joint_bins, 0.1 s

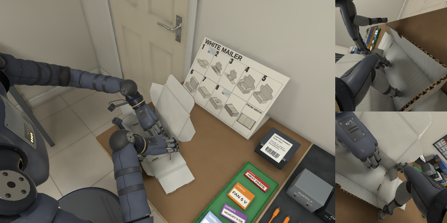R joints 33 37 -60 129 11 -95 69, 437 -114 866, 4 0 -100, 100 -5 4, 96, tips 15 -29 113, 21 123 113, 4 125 113, -12 124 111, -29 120 90. L joints 41 30 -60 96 70 -55 -61, 497 14 818, 35 -11 -93, 20 98 -5, 82, tips 12 8 123, 17 -84 126, 4 -94 125, -13 -95 121, -28 -95 107. Torso joints 704. Base. Camera 244 -478 1569, 37 55 -75, 83 -55 1

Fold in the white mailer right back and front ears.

127 119 127 124 118 118 136 255 128 128 128 128 128 128 128 128 128 128 128 128 128 128 128 128 128 128 128 128 128 128 212 128 128 128 128 128 128 128 128 128 128 128 128 128 128 128 128 128 128 128
